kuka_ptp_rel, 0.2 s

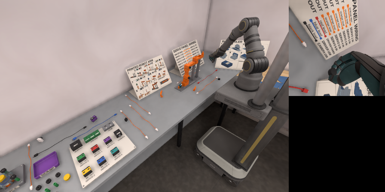R joints 37 34 6 114 30 -27 -59, 481 -309 142, 2 -53 -85, 94 -27 19, 14, tips 12 24 104, 21 52 105, 5 49 105. Torso joints 585. Base. Camera -146 997 785, 66 -43 -62, -61 -78 -11

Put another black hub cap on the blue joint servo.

PTP_REL {A1 4.69, A2 -4.43, A3 4.78, A4 8.68, A5 -13.66, A6 -6.40, A7 7.54}
GRIP(0.5)
